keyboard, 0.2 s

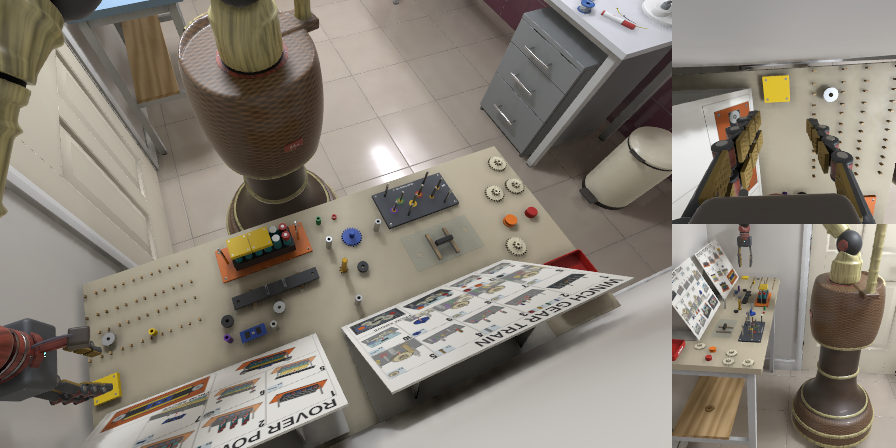R -407 659 67, 1 100 1, -37 -1 93, 56. Base. Camera 774, 2 88 48, 100 -2 0

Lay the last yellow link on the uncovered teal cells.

> a13 f20 s14
